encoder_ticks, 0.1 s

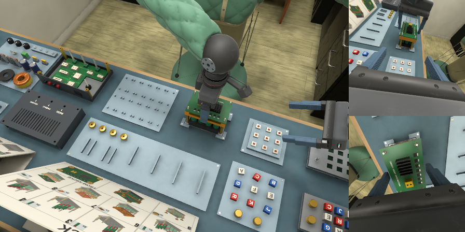R joints 122 8 -119 95 -59 67 -18, 723 157 82, 0 0 -100, 100 0 0, 89. L joints 77 73 -71 101 148 -68 108, 728 373 136, 0 -91 -41, -100 0 0, 96. Torso joints 460. Base. Camera 1134 222 698, -47 -21 -86, -38 93 -1
3432,2138,699,3128,1381,2807,1849,89,2925,2880,1236,3195,3733,1269,3275,96,460,0,0,2048

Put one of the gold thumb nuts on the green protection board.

3438,2139,700,3126,1388,2810,1846,90,2925,2880,1236,3195,3733,1270,3275,96,460,0,0,2048
